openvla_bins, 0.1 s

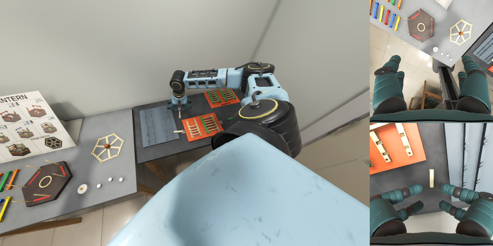R -31 -84 745, -1 48 88, -100 4 -3, 27, tips 19 -21 109, 19 22 110, -19 22 110, -19 -22 109. L -520 73 252, 0 55 83, 69 -61 40, 112, tips 19 66 131, 19 -66 131, -19 -66 131, -19 66 131. Base. Head -47 57. Camera 1432, 0 -55 -84

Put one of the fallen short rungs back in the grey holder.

128 133 137 125 128 128 52 128 128 128 128 128 128 128 127 127 128 128 128 128 128 128 128 128 128 255 128 128 128 128 128 128 128 128 128 128 128 128 128 128 128 128 128
